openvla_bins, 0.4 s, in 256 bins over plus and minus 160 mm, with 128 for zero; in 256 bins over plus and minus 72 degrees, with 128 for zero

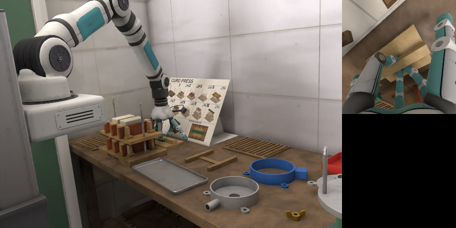R -29 107 1386, 9 97 21, -77 20 -61, 21, tips 0 -18 146, 105 -34 136, 9 17 145, -9 16 146, -106 -34 135. Base. Camera 423, -9 -97 -21

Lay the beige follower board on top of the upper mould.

124 87 119 128 128 128 10 128 128 128 124 129 130 130 128 129 127 128 128 133 130 132 128 128 128
